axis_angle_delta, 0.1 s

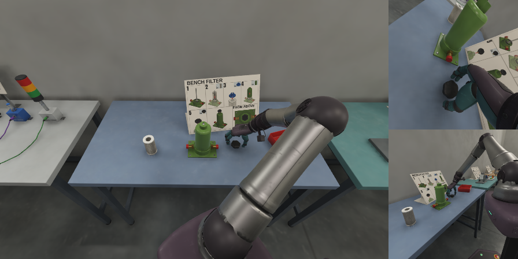R 408 -345 28, 0 0 -100, 71 71 0, 63, tips 15 8 124, 24 86 126, 6 86 125, -10 41 59, -22 41 54. Base. Camera 12 114 742, 60 -32 -73, -47 -88 0

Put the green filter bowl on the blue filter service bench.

position: 0.0 0.0 0.0; gripper: 6.1; thumb: 0.0 0.1 0.0; index: 0.0 -0.1 0.0; middle: 0.0 -0.1 0.0; ring: 0.0 -0.1 0.3; little: 0.0 -0.1 0.4
base: 0.0 0.0 0.0
